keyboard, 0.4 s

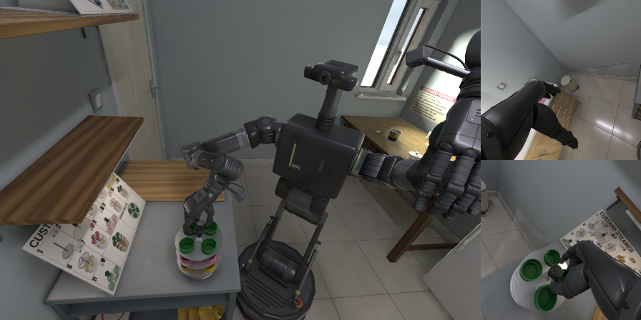R -82 580 460, 0 100 0, -84 0 -54, 28, tips 15 17 125, 15 76 126, 6 43 74, -10 40 66, -22 39 60. L 317 204 272, 0 100 0, 56 0 83, 96, tips 15 12 123, 21 -106 124, 4 -106 125, -13 -107 122, -28 -104 102. Base. Camera 783, 5 56 83, 100 -9 0

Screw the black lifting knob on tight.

R> d50 r47 w34 z12 thumb 0 -8 0 index 0 8 0
